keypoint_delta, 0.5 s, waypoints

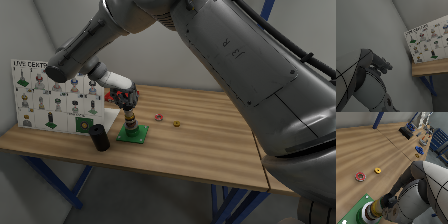R -153 390 477, 0 100 0, 100 0 3, 15, tips 15 29 134, 16 72 135, 7 47 75, -10 43 66. L -628 57 117, 0 100 0, 34 0 -94, 104, tips 9 10 133, 25 -112 135, 7 -113 135, -11 -113 131. Base. Head -20 41. Camera 557, 0 66 75, 100 0 0

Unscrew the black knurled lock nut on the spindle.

R501500500521499484476500515t501516495i502483495m500500494r500501495 L500500499500500501500500501 B500500500
